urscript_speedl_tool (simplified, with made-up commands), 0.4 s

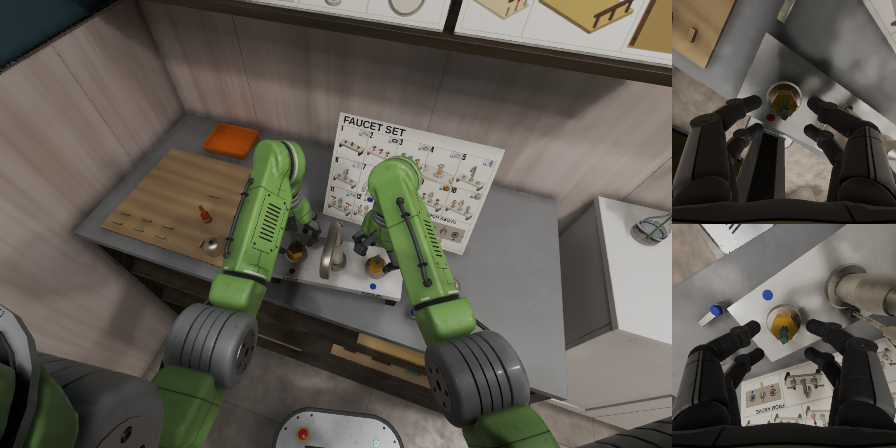R 100 662 375, 0 100 0, -75 0 66, 50, tips 19 -33 147, 18 32 147, -18 33 147, -18 -33 147. L -100 661 416, 0 100 0, 95 0 32, 49, tips 19 33 146, 18 -33 147, -18 -33 146, -18 33 147. Base. Head 6 55. Camera 1603, 0 82 57, 100 0 0

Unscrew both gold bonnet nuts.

right: speedl(in_tool([0.002, -0.001, 0.076, 0.00, 0.00, 0.02]), a=5)
right: rq_move(189)
right: set_thumb([0.000, 0.017, 0.000])
right: set_index([0.000, -0.016, 0.000])
right: set_middle([0.000, -0.016, 0.000])
right: set_ring([0.000, 0.016, 0.000])
left: speedl(in_tool([0.001, 0.000, 0.077, 0.00, 0.00, 0.00]), a=5)
left: rq_move(185)
left: set_thumb([-0.001, -0.014, 0.000])
left: set_index([0.000, 0.016, 0.000])
left: set_middle([0.000, 0.014, 0.000])
left: set_ring([0.000, -0.016, 0.000])
set_base([0.000, 0.000, 0.000])
set_head([0.00, 0.00])
